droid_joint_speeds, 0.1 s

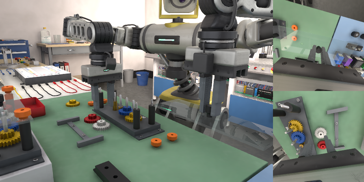R joints 99 14 -96 91 -82 86 -6, 427 3 75, 0 0 -100, 99 -14 0, 38. L joints 123 67 -114 106 104 -93 26, 408 331 136, 0 0 -100, 19 98 0, 17. Torso joints 304. Base. Camera 817 516 285, -70 -67 -26, -69 72 0

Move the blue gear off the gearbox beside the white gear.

[0.28, -0.04, 0.25, 0.42, 0.27, 0.18, 0.05, 0.66, 0.00, -0.01, 0.00, -0.01, 0.00, 0.00, 0.00, 1.00, -0.001, 0.000, 0.000, 0.00]
